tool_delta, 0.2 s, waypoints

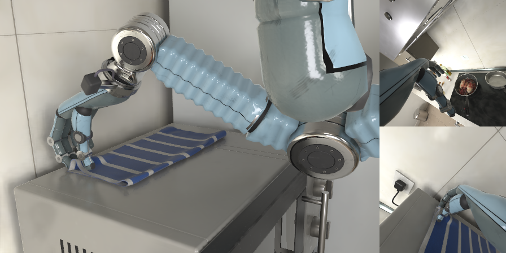R -191 230 621, 9 99 -6, -81 11 57, 22, tips 16 72 126, 25 109 127, 7 111 127, -11 112 122, -28 115 106. L -43 4 56, 0 100 0, 98 0 22, 108, tips 16 -23 126, 25 -155 127, 7 -155 127, -11 -156 122, -28 -156 103. Camera 1523, -1 27 96, 100 2 0

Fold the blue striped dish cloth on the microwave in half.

R500503500500500500501t500499501i500499500m500497500r500495500l500494500 L500500500
